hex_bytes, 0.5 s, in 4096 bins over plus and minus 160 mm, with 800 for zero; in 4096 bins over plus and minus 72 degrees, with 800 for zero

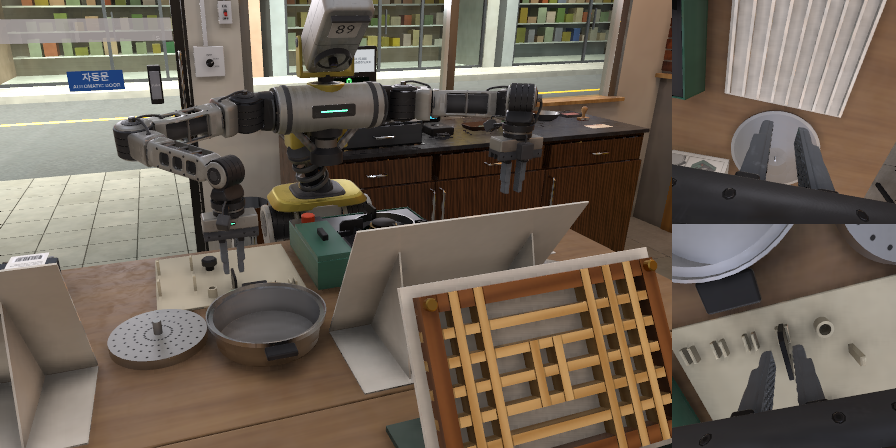R -223 505 1056, 0 100 0, -95 0 -30, 20. L 410 390 1236, 0 100 1, 95 0 30, 24. Base. Camera 564, 0 36 93, 100 1 0

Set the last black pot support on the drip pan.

8047F48A7800800800D26800800800800800800C8A800800800
